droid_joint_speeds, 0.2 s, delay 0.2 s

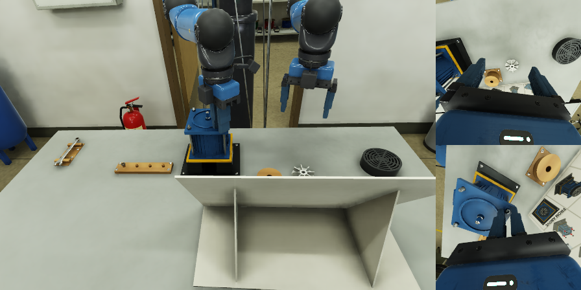R joints -22 18 81 0 -99 74, 517 -43 165, 0 0 -100, 79 61 0, 15. L joints -7 5 101 0 -105 -13, 459 171 169, 0 0 -100, 34 94 0, 94. Torso joints 840. Camera 1042 -4 525, -78 -7 -63, -5 100 -6

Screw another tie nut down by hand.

[0.01, 0.01, 0.05, 0.01, -0.05, -0.26, 0.84, 0.00, 0.00, -0.01, 0.00, 0.00, 0.00, 0.00, 0.000]
